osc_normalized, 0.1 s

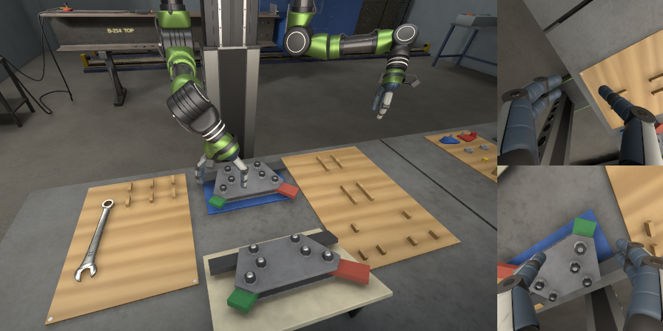R 489 -161 84, 0 -1 -100, -44 -90 1, 104, tips 0 -61 146, 12 60 147, -12 61 147. L 349 452 164, -1 0 -100, 83 -56 0, 55, tips 0 37 146, 12 -35 146, -12 -36 146. Base. Camera 969 -243 537, -74 24 -63, 28 96 4

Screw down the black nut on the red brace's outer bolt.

[0.014, 0.004, 0.001, -0.004, 0.001, 0.210, -0.32, 0.000, 0.024, -0.001, 0.000, -0.024, -0.002, 0.000, -0.021, -0.002, 0.000, 0.000, 0.000, 0.000, 0.000, 0.000, 0.12, 0.000, 0.000, 0.000, 0.000, 0.000, 0.000, 0.000, 0.000, 0.000, 0.000, 0.000, 0.000]
